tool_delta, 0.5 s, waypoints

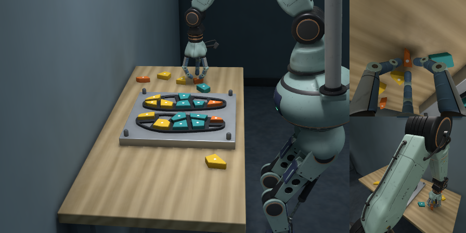R 62 745 1759, 0 100 0, -20 0 -98, 30, tips 0 -23 146, 20 11 147, -19 12 147. Base. Camera 784, -2 47 88, 100 4 0

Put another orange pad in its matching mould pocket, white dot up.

R499499515500500500488t500506500i494497500m504497500 B500500500
